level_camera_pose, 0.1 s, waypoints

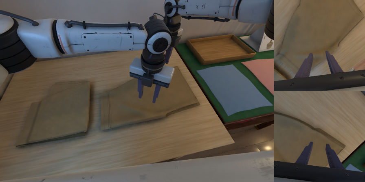R 133 426 478, 0 100 -1, 73 0 68, 48. L 44 417 269, -1 100 0, 93 0 -38, 47. Base. Head -6 54. Camera 1309, 0 81 58, 100 0 0
R533607370500600499573500568048 L511604317499600500593500462047 B500500500 E500500

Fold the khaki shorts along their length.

R526611368500600500586500550049 L518609315500600500599500485046 E505498
